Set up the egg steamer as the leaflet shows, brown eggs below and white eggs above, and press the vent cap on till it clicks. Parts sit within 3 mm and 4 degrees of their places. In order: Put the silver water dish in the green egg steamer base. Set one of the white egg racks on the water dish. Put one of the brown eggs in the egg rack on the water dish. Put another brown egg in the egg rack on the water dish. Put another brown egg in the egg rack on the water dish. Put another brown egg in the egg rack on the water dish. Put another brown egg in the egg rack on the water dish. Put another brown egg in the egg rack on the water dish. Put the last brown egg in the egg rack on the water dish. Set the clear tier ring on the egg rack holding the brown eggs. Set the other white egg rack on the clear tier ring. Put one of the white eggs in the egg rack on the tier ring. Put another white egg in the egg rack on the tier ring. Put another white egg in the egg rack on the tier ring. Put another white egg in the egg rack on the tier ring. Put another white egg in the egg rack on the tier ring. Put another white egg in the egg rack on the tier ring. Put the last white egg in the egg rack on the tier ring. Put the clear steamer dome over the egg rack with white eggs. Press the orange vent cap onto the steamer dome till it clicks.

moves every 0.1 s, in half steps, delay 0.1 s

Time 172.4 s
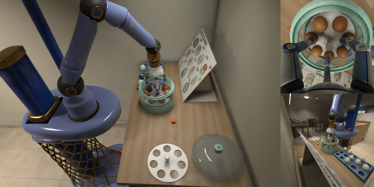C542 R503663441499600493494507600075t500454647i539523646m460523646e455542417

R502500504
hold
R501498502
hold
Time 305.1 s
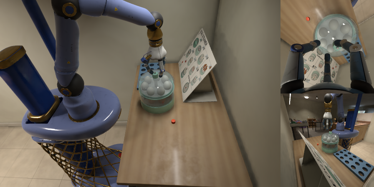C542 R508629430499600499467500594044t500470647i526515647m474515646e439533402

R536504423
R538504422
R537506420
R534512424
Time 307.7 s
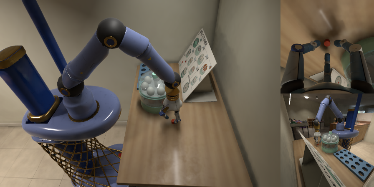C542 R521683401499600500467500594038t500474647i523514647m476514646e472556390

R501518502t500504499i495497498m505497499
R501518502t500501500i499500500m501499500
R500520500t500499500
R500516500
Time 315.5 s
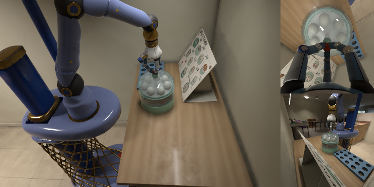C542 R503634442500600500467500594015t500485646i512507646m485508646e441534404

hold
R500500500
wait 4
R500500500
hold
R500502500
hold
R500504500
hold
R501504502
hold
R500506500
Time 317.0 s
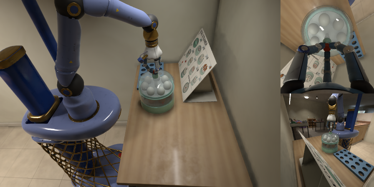C542 R503634442500600500467500594015t500485646i512507646m485508645e441534404

hold
R500508500
hold
R499508503
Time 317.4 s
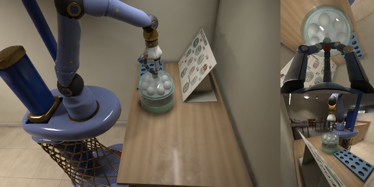C542 R503634442500600500467500594015t500485646i512507646m485508645e441534404

hold
R501508502
hold
R501510502
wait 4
R501508502t499515492i481490488m521489487
R501506502
R501504502
R500502500
R501500502t499515492
R501500502t499515492
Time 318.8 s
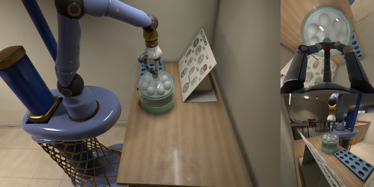C542 R503634442500600500467500594015t500484646i512507646m486508645e441534405

R500498500t499515492
Rt499515492
Rt499515492
Rt499515492
Rt499515492
Rt499515492
Rt499515492
Rt499515492
Rt499515492
Rt499515492
Rt499512494i485493492m516491491
Rt500504499i495498498m506497498
R502500499t500499500i501500500m499500500
Rt500499500i501500500m499501500
Rt500498499i501501499m499501499
Rt500498499i501501499m498501499
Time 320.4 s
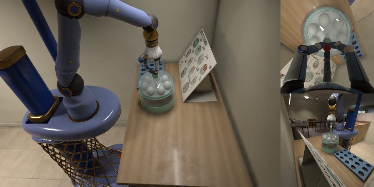C542 R503634442499600500467500594019t500482646i515508647m484510646e441534404

Rt500494500i506504500m495503500
Rt500488501i513508500m490506501
Rt500488501m490505501
hold
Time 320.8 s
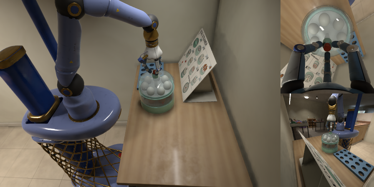C542 R503634442500600500467500594035t500474646i522512646m478513646e441534404

Ri503502500
hold
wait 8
R500494500t500494500i505503500m495503500
R500484500t500488500i510506500m490506500
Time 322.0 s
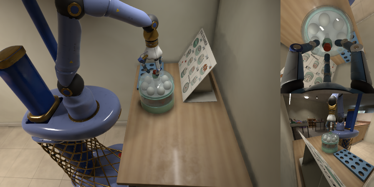C542 R503634442499600500467500594047t500468646i527516646m473515646e441534404

R502470499t500483500i514508500m486509500
R502460499t500482500i516509500m484510500
R499454498t500482500i517510500m483510500
R496454497t500482500i517510500m483510500
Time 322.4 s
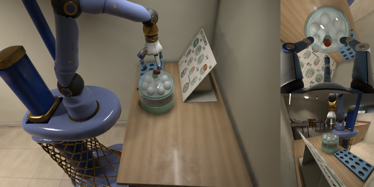C542 R503627442500600500467500594083t500449647i542524646m458525647e438533404

R498456486t500486500i513508500m487507500
R497464470
R495478449
R495490429
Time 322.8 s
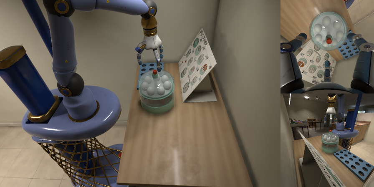C542 R502618437500600500467500594117t500433647i557533647m443533647e433531404

R495498420
R494500419
R494502419
R493502417
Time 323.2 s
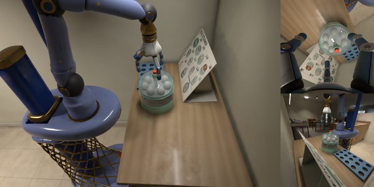C542 R501618417500600501467499594118t500433647i558534647m442533647e425529401

R491500418
R490500418
R491502422
R493502426
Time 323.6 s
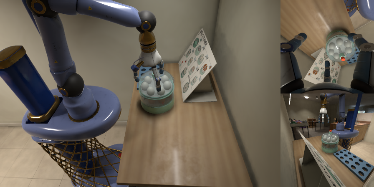C542 R499618399500600501467499594118t500433647i558534647m442533647e422528400

R493502435
R492500446
R493500463
R496500478498500501500
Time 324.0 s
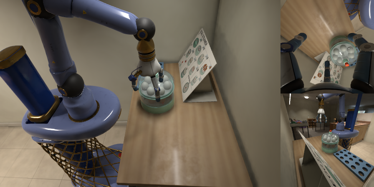C542 R497618387500600501467499594118t500433647i558534647m442533647e421528399

hold
hold
R500500500
hold
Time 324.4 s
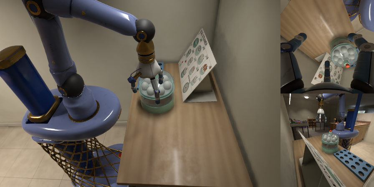C542 R497618386499600500467500594118t500433647i558534647m442533647e421528399

hold
hold
hold
hold
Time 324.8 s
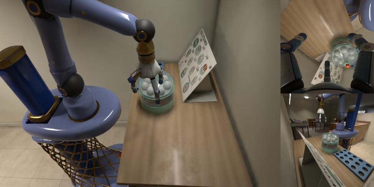C542 R497618386499600500467500594118t500433647i558534647m442533647e421528399

hold
hold
hold
hold
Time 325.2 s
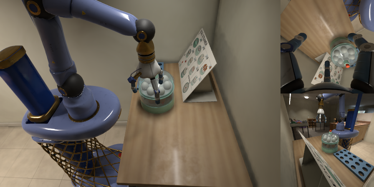C542 R497618386499600500467500594118t500433647i558534647m442533647e421528399

done
